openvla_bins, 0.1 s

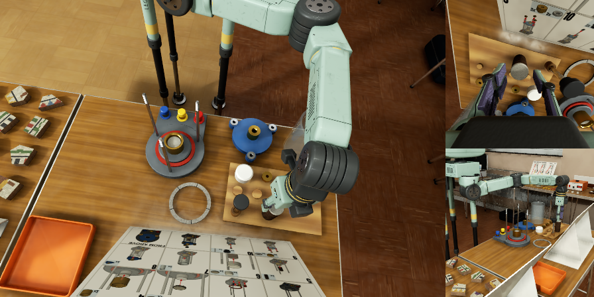R 133 133 594, -8 43 90, -99 8 -13, 52. Base. Camera 1457, 8 -42 -90

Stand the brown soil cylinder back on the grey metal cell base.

128 128 128 128 128 128 111 128 128 128
